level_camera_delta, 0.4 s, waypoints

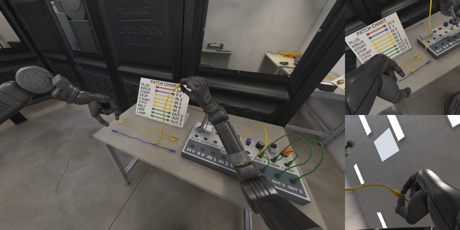R 29 172 436, -79 -30 54, -7 -83 -56, 2, tips 18 33 108, 19 55 108, 7 45 63, -10 43 56, -22 42 51. L -241 293 349, 29 94 -19, -53 -1 -85, 17, tips 15 -25 124, 16 -69 125, 6 -44 74, -10 -40 66, -21 -39 59. Base. Head 0 34. Camera 1385, 0 61 79, 100 0 0

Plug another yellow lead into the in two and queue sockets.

R489470508500500500498t502516490i502486490m500500500r500499501l500500500 L540574548501500500499t500500500i500500500m500500500r500500500l500500500 B500500500 E500500
